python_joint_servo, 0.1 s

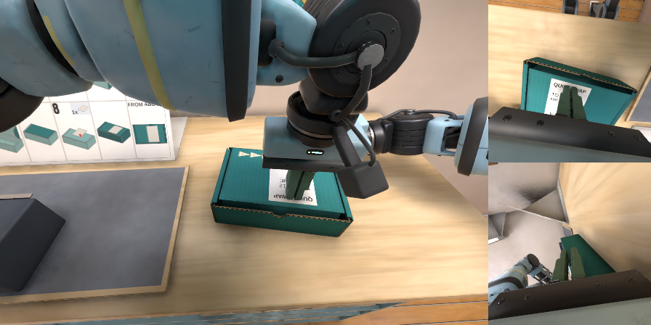R joints 147 54 -130 104 17 42 157, 532 -132 911, 8 98 -20, -1 -20 -98, 7. L joints 147 -1 -90 92 -69 89 86, 407 -93 933, 1 0 -100, 13 99 0, 2. Torso joints 279. Base. Head -3 46. Camera 233 -4 1181, 70 -4 -72, -5 -100 0
right.servo_j([2.559, 0.943, -2.268, 1.808, 0.305, 0.727, 2.734])
right.gripper.move(0.007)
left.servo_j([2.560, -0.018, -1.573, 1.613, -1.202, 1.546, 1.494])
left.gripper.move(0.002)
torso.move(0.279)
base.move(0.000, 0.000, 0.000)
head.move(-0.051, 0.800)

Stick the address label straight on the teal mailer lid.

right.servo_j([2.558, 0.942, -2.268, 1.807, 0.305, 0.728, 2.734])
right.gripper.move(0.008)
left.servo_j([2.552, -0.019, -1.581, 1.617, -1.210, 1.538, 1.496])
left.gripper.move(0.006)
